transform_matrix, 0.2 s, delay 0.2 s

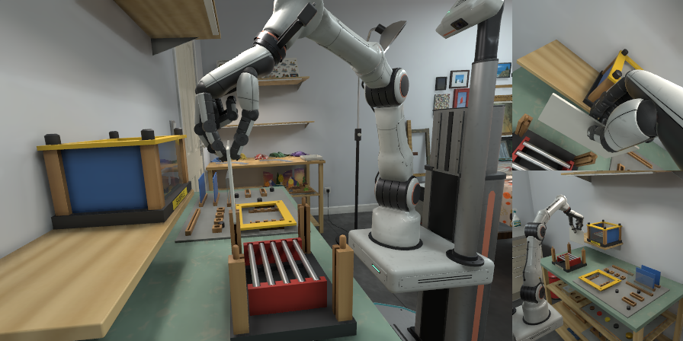R 616 333 296, 4 0 -100, 100 3 4, 0, tips 21 56 176, 33 76 178, 8 76 178, -14 61 80, -31 59 72. Base. Camera 599 813 342, -7 -98 -18, -100 8 -5
matrix: -0.030 0.999 0.040 0.616 1.000 0.029 0.003 0.333 0.001 0.040 -0.999 0.296; gripper: 0.000; thumb: 0.021 0.056 0.176; index: 0.033 0.076 0.178; middle: 0.008 0.076 0.178; ring: -0.014 0.061 0.080; little: -0.031 0.059 0.072
base: 0.000 0.000 0.000

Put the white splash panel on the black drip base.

matrix: -0.033 0.999 0.041 0.616 0.999 0.032 0.010 0.352 0.008 0.042 -0.999 0.280; thumb: 0.021 0.073 0.170; index: 0.031 0.067 0.175; middle: 0.008 0.067 0.174; ring: -0.015 0.061 0.079; little: -0.030 0.059 0.072
